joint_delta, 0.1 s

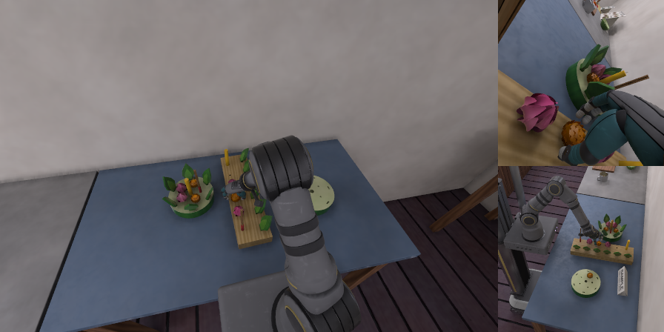R joints -17 34 -20 116 86 40 -146, 482 88 62, 20 -7 -98, 34 94 0, 47, tips 13 9 105, 18 68 106, 3 69 106. Torso joints 591. Base. Camera 17 141 743, 66 -15 -74, -23 -97 0

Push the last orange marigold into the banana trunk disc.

R502506502499507499492501t500500500i500500500m500500500 B500500500
